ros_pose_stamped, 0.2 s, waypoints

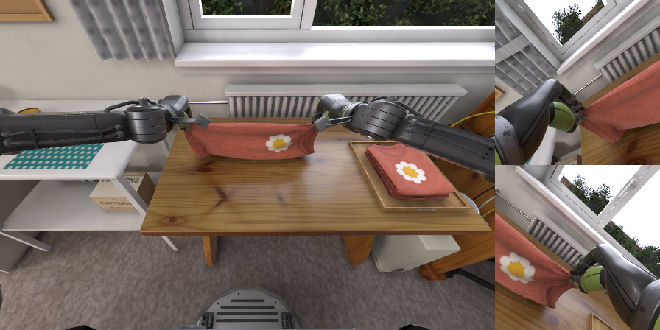R 581 -214 160, 43 7 -90, 89 14 44, 0, tips 17 37 125, 22 52 126, 6 52 127, -13 47 121, -27 49 110. L 580 179 159, 44 1 -90, -90 -1 -44, 0, tips 16 -33 123, 21 -47 125, 5 -46 125, -12 -47 122, -28 -49 109. Base. Head 0 49. Camera 100 0 512, 66 0 -75, 0 -100 0
right_pose: {position: {x: 0.5805, y: -0.2136, z: 0.1603}, orientation: {x: 0.633, y: 0.741, z: 0.171, w: 0.145}}
right_gripper: {position: 0.0000}
right_thumb: {thumb_x: 0.0165, thumb_y: 0.0371, thumb_z: 0.1247}
right_index: {index_x: 0.0217, index_y: 0.0517, index_z: 0.1261}
right_middle: {middle_x: 0.0060, middle_y: 0.0524, middle_z: 0.1270}
right_ring: {ring_x: -0.0127, ring_y: 0.0467, ring_z: 0.1212}
right_little: {little_x: -0.0272, little_y: 0.0488, little_z: 0.1095}
left_pose: {position: {x: 0.5795, y: 0.1791, z: 0.1595}, orientation: {x: -0.692, y: 0.686, z: -0.158, w: 0.161}}
left_gripper: {position: 0.0000}
left_thumb: {thumb_x: 0.0160, thumb_y: -0.0328, thumb_z: 0.1234}
left_index: {index_x: 0.0212, index_y: -0.0471, index_z: 0.1246}
left_middle: {middle_x: 0.0049, middle_y: -0.0458, middle_z: 0.1248}
left_ring: {ring_x: -0.0121, ring_y: -0.0468, ring_z: 0.1219}
left_little: {little_x: -0.0280, little_y: -0.0488, little_z: 0.1093}
base: {forward: 0.0000, left: 0.0000, turn_left: 0.000}
head: {pan: -0.002, tilt: 0.851}

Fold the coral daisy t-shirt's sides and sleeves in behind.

right_pose: {position: {x: 0.5580, y: -0.2140, z: 0.1346}, orientation: {x: 0.631, y: 0.744, z: 0.167, w: 0.140}}
right_thumb: {thumb_x: 0.0215, thumb_y: 0.0797, thumb_z: 0.0992}
right_index: {index_x: 0.0181, index_y: 0.0265, index_z: 0.1134}
right_middle: {middle_x: 0.0049, middle_y: 0.0369, middle_z: 0.1181}
right_ring: {ring_x: -0.0127, ring_y: 0.0466, ring_z: 0.1212}
right_little: {little_x: -0.0271, little_y: 0.0488, little_z: 0.1095}
left_pose: {position: {x: 0.5573, y: 0.1799, z: 0.1349}, orientation: {x: -0.693, y: 0.687, z: -0.153, w: 0.157}}
left_thumb: {thumb_x: 0.0210, thumb_y: -0.0726, thumb_z: 0.1024}
left_index: {index_x: 0.0183, index_y: -0.0243, index_z: 0.1121}
left_middle: {middle_x: 0.0050, middle_y: -0.0352, middle_z: 0.1186}
left_little: {little_x: -0.0279, little_y: -0.0488, little_z: 0.1093}
base: {forward: 0.0000, left: 0.0001, turn_left: 0.000}
